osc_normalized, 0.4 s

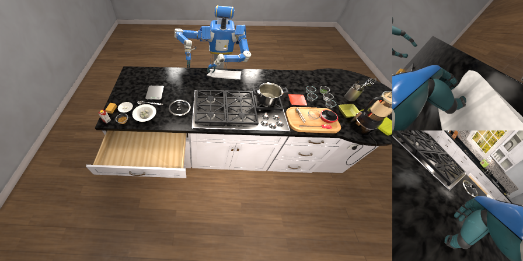R 545 -390 1056, 0 0 -100, 100 -1 0, 50, tips 15 14 124, 21 79 125, 4 79 125. L 496 -125 931, 1 5 -100, 11 99 6, 18, tips 16 -34 121, 21 -64 123, 4 -70 124. Base. Camera 2473 -220 2349, -61 -3 -79, -4 100 -1

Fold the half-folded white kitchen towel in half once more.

[0.000, 0.000, 0.000, 0.000, 0.000, 0.000, -0.05, 0.000, 0.000, 0.000, 0.000, 0.000, 0.000, 0.000, 0.000, 0.000, 0.004, 0.045, 0.047, 0.000, 0.000, 0.000, 1.00, -0.003, -0.028, -0.004, -0.006, 0.025, 0.000, 0.000, 0.026, -0.004, 0.000, 0.000, 0.000]
